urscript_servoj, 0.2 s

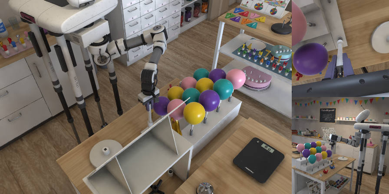R joints -54 103 87 121 77 86 124, 643 -60 1012, 0 0 -100, -20 -98 1, 13. Torso joints 688. Base. Camera 1250 -767 2004, -47 54 -70, 78 63 -5
servoj([-0.9368, 1.8036, 1.5128, 2.1191, 1.3368, 1.4960, 2.1589])
rq_move(224)
set_torso([0.688])
set_base([0.000, 0.000, 0.0000])

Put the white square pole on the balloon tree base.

servoj([-0.9101, 1.8263, 1.4807, 2.1226, 1.3018, 1.5099, 2.1233])
rq_move(255)
